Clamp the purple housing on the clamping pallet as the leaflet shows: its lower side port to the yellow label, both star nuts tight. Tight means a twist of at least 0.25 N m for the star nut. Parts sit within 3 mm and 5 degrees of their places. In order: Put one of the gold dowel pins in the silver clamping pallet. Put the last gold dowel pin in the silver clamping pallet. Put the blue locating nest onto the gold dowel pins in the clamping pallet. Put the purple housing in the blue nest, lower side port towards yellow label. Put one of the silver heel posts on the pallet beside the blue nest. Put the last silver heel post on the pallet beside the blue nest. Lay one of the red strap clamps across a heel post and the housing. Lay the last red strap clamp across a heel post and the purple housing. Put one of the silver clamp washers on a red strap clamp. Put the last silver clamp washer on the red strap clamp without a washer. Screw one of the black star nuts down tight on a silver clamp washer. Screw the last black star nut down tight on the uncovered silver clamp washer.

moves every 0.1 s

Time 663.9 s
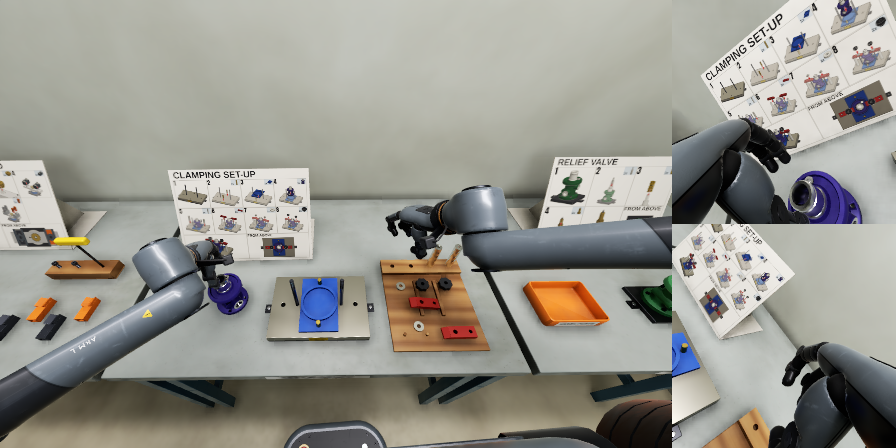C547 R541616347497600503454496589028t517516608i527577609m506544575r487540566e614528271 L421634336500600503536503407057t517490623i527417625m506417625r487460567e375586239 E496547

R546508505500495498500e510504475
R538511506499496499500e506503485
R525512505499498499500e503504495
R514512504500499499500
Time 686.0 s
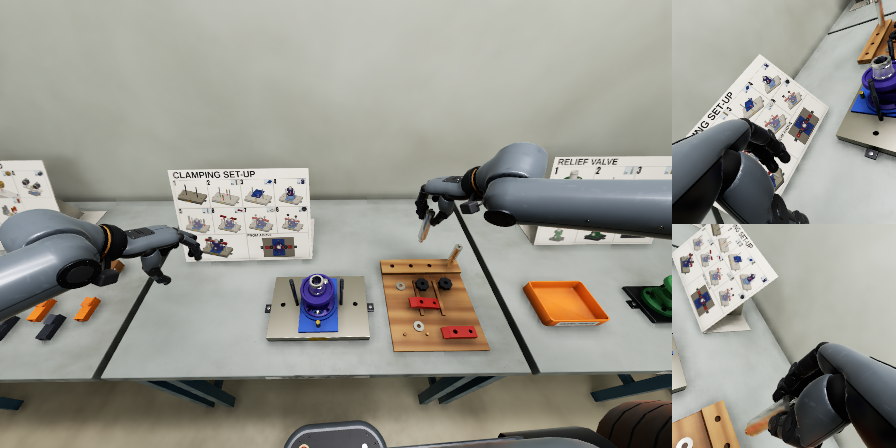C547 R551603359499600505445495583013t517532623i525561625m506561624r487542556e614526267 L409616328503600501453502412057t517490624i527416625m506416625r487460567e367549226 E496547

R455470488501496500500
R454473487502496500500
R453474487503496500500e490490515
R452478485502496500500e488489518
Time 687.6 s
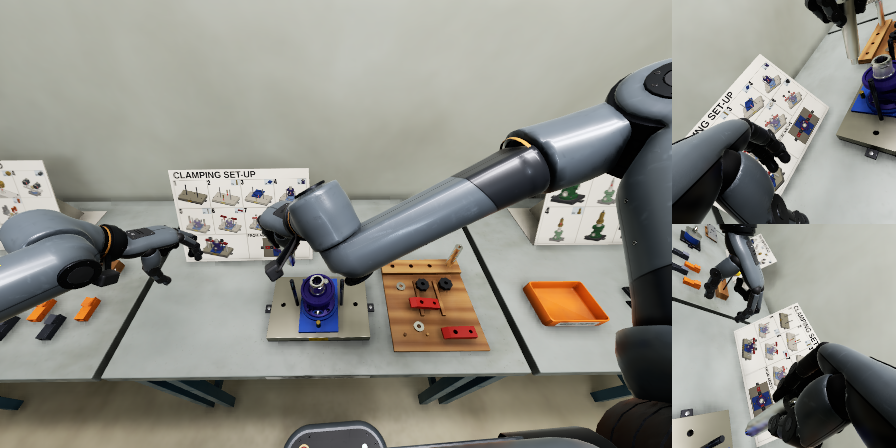C547 R467600331496598519426485566013t517532623i525561625m506561624r487542556e573528310 L410616328503600501453502412057t517490624i527416625m506416625r487460567e367549226 E496547

R480548492502498501500e475539516
R486551493502498500500e477540511
R490551494501498500500e482539507
R494547496501498501500e488536504
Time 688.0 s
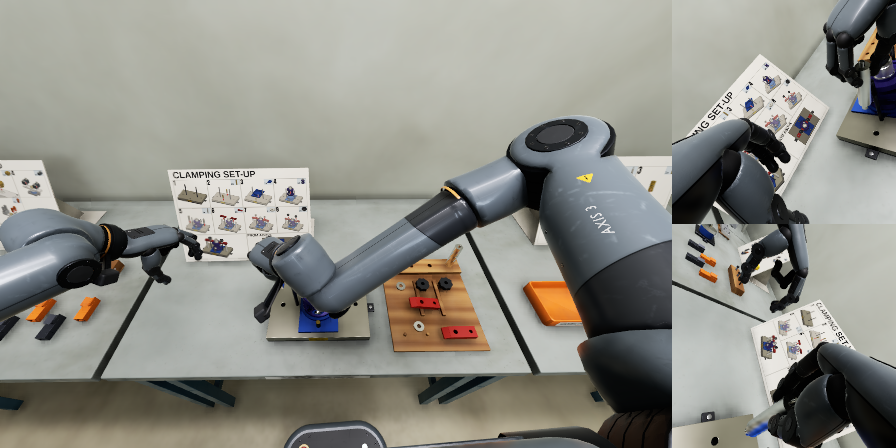C547 R459622328496598521424483563013t517532623i525561625m506561624r487542556e563545316 L410616328503600501453502412057t517490624i527416625m506416625r487460567e367548226 E496547

R497541498e492531501
R500532499
R501522500 L500500500
R501511500
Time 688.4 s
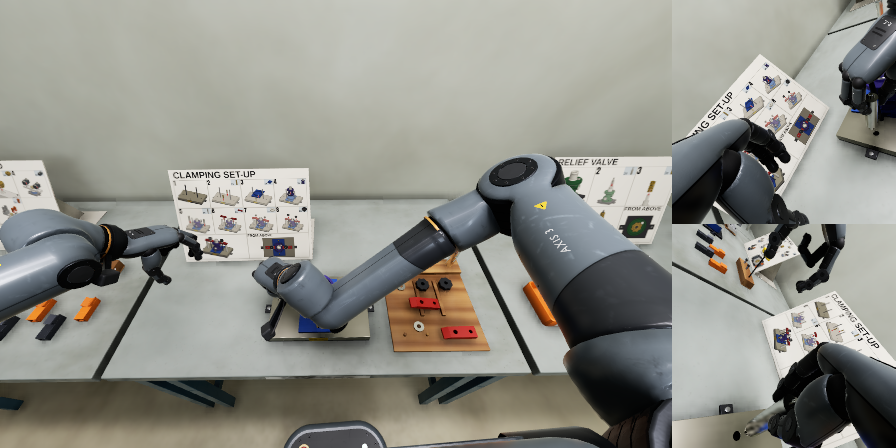C547 R458637328495598521424482562013t517532623i525561625m506561624r487542556e560556316 L410616328503600501453502412057t517490624i527416625m506416625r487460567e367548226 E496547

hold
R501499500
hold
R501499499501500500500
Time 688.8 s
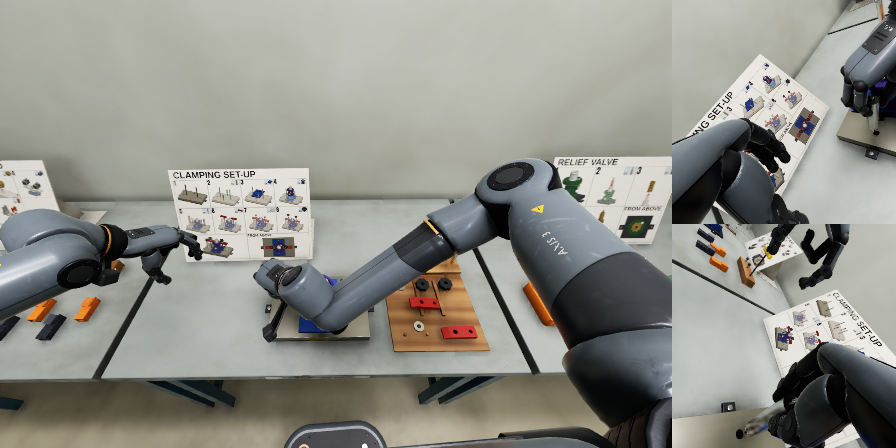C547 R458638328495597522424482562013t517532623i525561625m506561624r487542556e560557316 L410616328503600501453502412057t517490624i527416625m506416625r487460567e367548226 E496547

R500501497502500500500
R500504495503500500500
R500504496
R500504497
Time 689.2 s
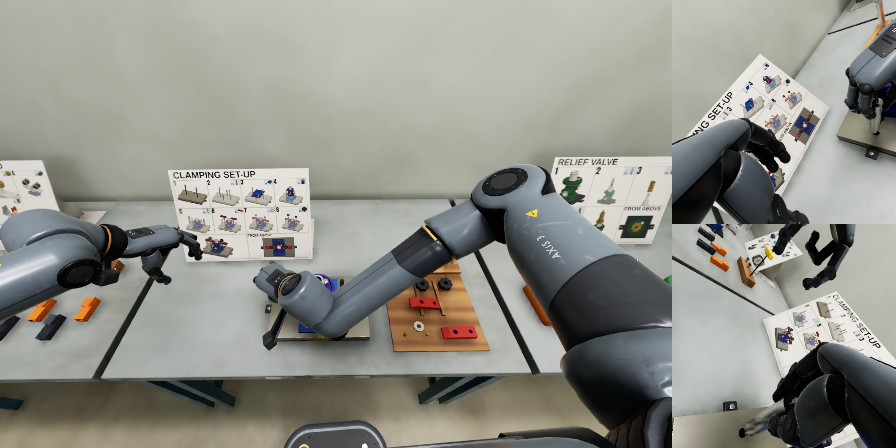C547 R458639326495597525424480562013t517532623i525561625m506561624r487542556e559559316 L410616328503600501453502412057t517490624i527416625m506416625r487460567e367548226 E496547

R500503498
R500502499
R501501498t504522492i499487494r500501500
R501501497
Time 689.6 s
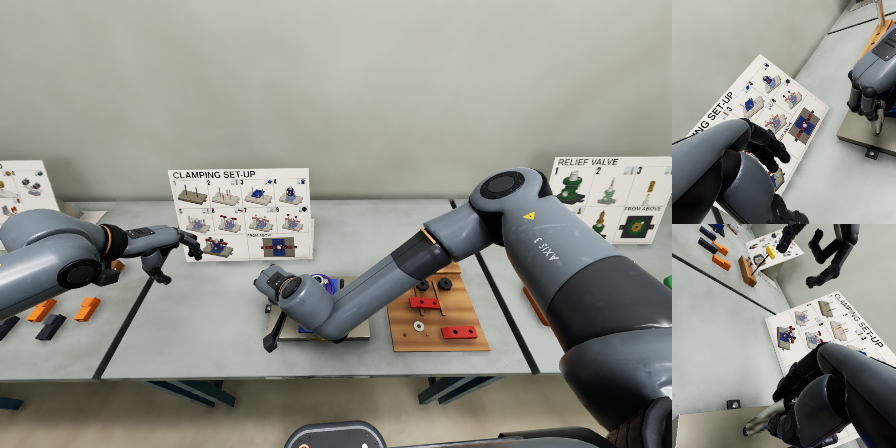C547 R458641326495597524424480562012t517532623i525561625m506561624r486542556e559560315 L410616328503600501453502412057t517490624i527416625m506416625r487460567e367548226 E496547

R500500497
R500500496
R500500496499500500500
R500501498497500499500
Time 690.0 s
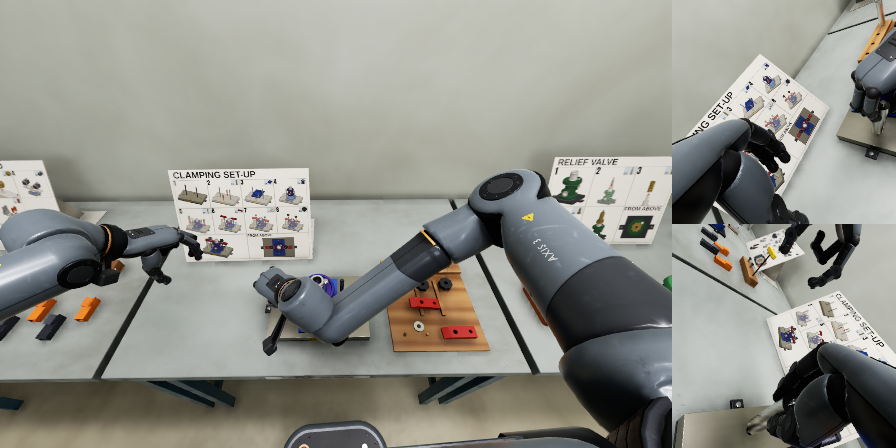C547 R458641325495597523424481562013t518532624i525561624m506561624r486543556e559561315 L410616328503600501453502412057t517490624i527416625m506416625r487460567e367548226 E496547

R500501503495500499500e499494501
R500502507492500500500
R500501511490500500500
R500500511489500500500
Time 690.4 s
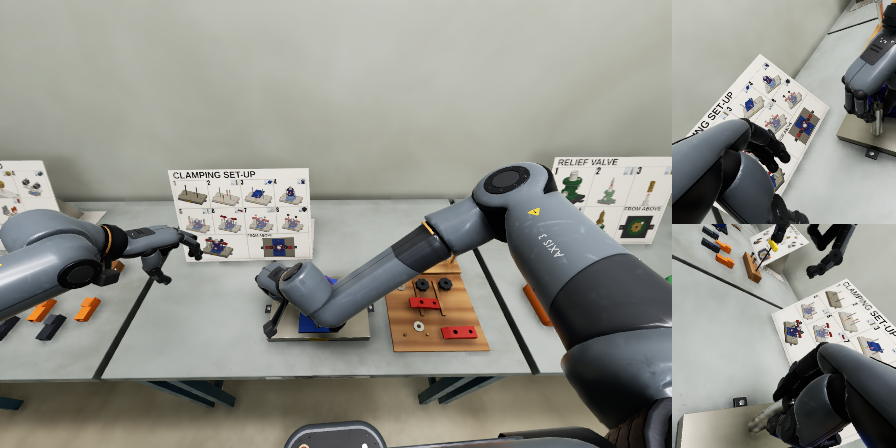C547 R458642328496599511423489563013t518532624i525561624m506560624r486543556e559558316 L410616328503600501453502412057t517490624i527416625m506416625r487460567e367548226 E496547

R501500507493500500500
Rt501522492i499487496m500490496
hold
hold
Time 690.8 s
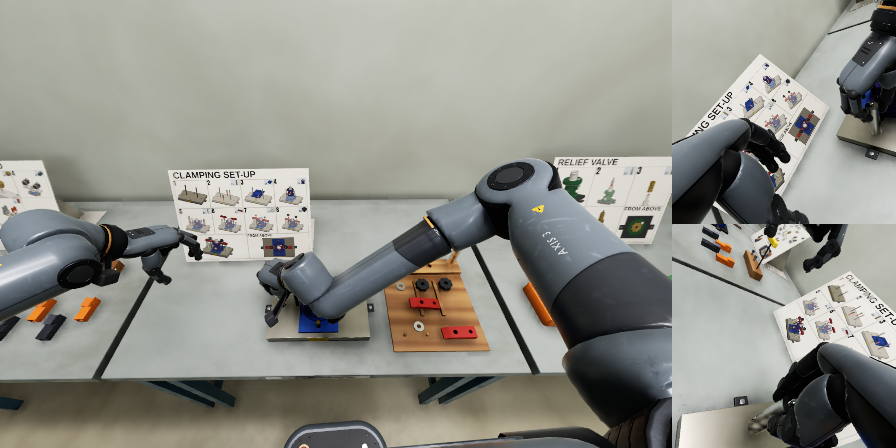C547 R458643329496600507424492564013t517532623i525561625m506561624r486543556e560557316 L410616328503600501453502412057t517490624i527416625m506416625r487460567e367548226 E496547

R500501501498500501500
R500503504496500501500e498495501
R501504503497500500500e496496501
R500503501e499501500
